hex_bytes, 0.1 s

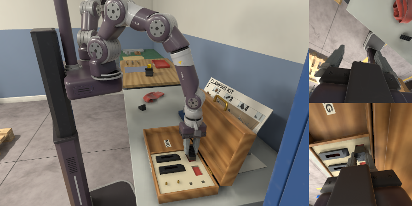R 140 502 659, -1 100 1, 98 1 18, 28. L -297 319 1423, 0 100 1, 59 1 -81, 94. Base. Camera 572, -1 40 91, 100 1 0

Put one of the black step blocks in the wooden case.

7F88037FD7BC7C7800CFD800800800800800800000800800800
